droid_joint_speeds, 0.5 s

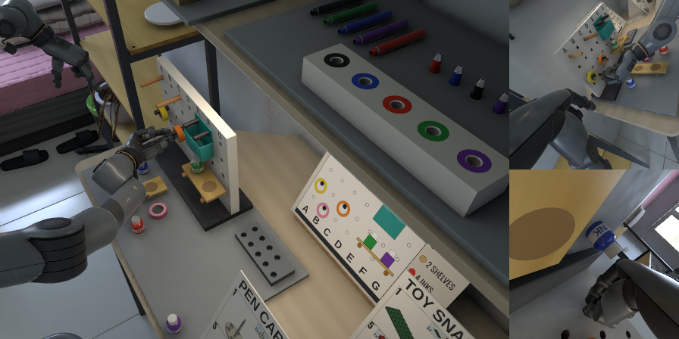R joints 74 17 -102 63 -49 -27 39, 665 192 90, 99 17 0, -16 93 -34, 2, tips 18 36 124, 24 50 123, 6 58 125, -14 43 56. L joints 109 117 -119 122 106 -40 -14, 493 399 185, 0 0 -100, -87 50 0, 71, tips 17 13 122, 29 -105 124, 6 -44 75, -13 -40 66. Torso joints 729. Camera 476 -727 921, 30 62 -73, 90 -44 0

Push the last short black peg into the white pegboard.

[0.00, 0.00, 0.00, 0.00, 0.00, -0.01, -0.01, 0.73, -0.002, -0.023, 0.000, 0.003, 0.032, 0.003, 0.000, 0.022, 0.001, 0.000, -0.001, 0.010, 0.00, 0.00, 0.00, 0.00, 0.00, 0.00, 0.00, 0.27, 0.000, 0.000, 0.000, 0.000, 0.000, 0.000, 0.000, 0.000, 0.000, 0.000, 0.000, 0.000, 0.000]
